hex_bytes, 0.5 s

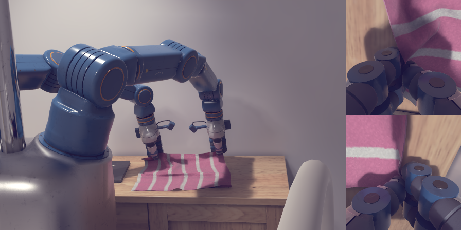R 135 448 1636, 10 97 20, 4 -20 98, 0, tips 0 -4 116, 17 7 119, -17 7 119. L -84 448 1620, 16 97 19, -4 20 -98, 0, tips 0 5 116, 17 -9 120, -18 -7 119. Camera 496, -1 19 98, 100 5 0

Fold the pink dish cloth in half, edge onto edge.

7FA86580D7957C9802E3F8006F78347F88D180F8028CC8167F979D81684B8417FBE6F80090482A8017467FE802747808
